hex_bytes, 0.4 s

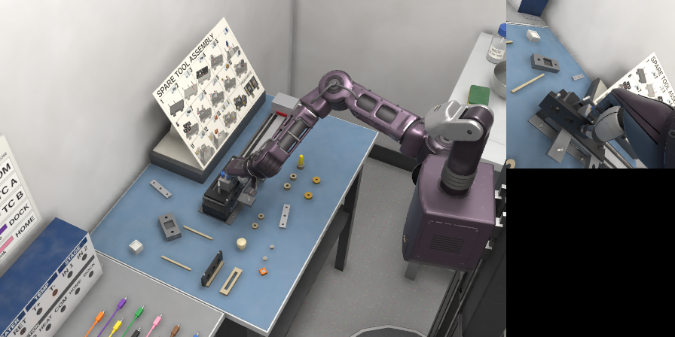R -65 1404 1169, 3 98 19, -86 -7 50, 0, tips 13 32 104, 14 46 106, 5 38 53, -9 35 47, -18 35 43. Base. Camera 2391, -1 75 66, 100 2 0

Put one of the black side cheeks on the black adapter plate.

63D8F18A57D07FE826FFF800800800800800800800800800800800800800800800800800800
